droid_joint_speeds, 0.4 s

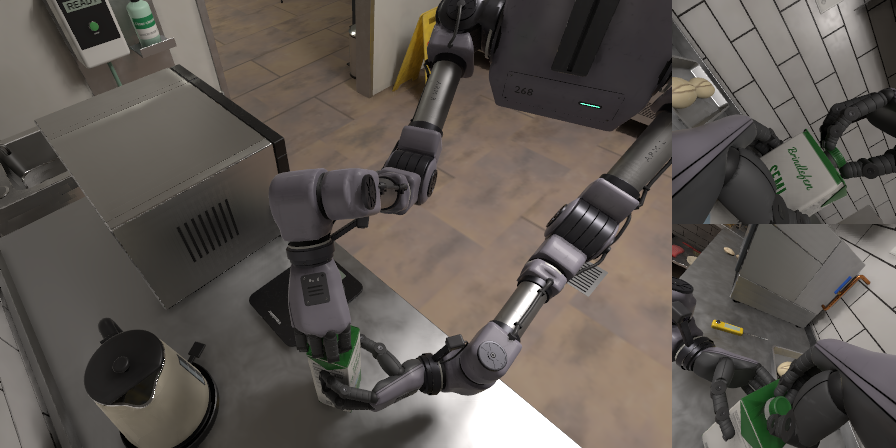R joints 55 -4 76 19 -100 -30, 678 -170 241, 0 -1 -100, 75 66 -1, 19, tips 15 29 124, 22 63 125, 5 64 125, -12 59 122, -31 60 109. L joints 43 -18 44 89 -41 -6, 679 -164 169, -1 -99 14, -100 1 0, 62, tips 16 -8 124, 24 -84 125, 5 -85 125, -14 -85 122, -35 -82 109. Torso joints 529. Base. Camera 912 -1 812, -56 -37 -74, -50 87 -5

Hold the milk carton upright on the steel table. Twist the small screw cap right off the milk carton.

[0.61, 0.15, -1.20, 0.71, -0.29, -1.56, 0.96, -0.003, 0.000, -0.002, 0.000, 0.000, 0.000, 0.000, 0.004, 0.002, 0.000, 0.000, 0.000, 0.000, 0.000, 0.000, -0.01, 0.00, 0.01, -0.01, 0.00, 0.01, 0.51, 0.000, 0.000, 0.000, 0.000, 0.000, 0.000, 0.000, 0.000, 0.000, 0.000, 0.000, 0.000, -0.002, -0.002, -0.002, 0.000, 0.000, 0.000, 0.000]
